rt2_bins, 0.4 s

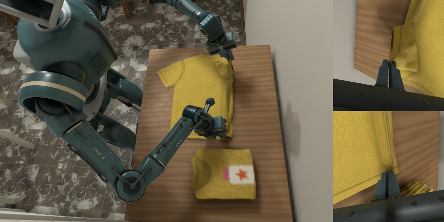R 530 -173 28, 49 0 -87, 87 -1 49, 3. L 567 156 91, 42 0 -91, -91 1 -42, 5. Base. Camera 476 -500 921, -18 43 -89, 98 8 -16

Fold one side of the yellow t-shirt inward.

0 128 128 128 128 128 128 248 94 129 113 127 113 128 239 128 128 128
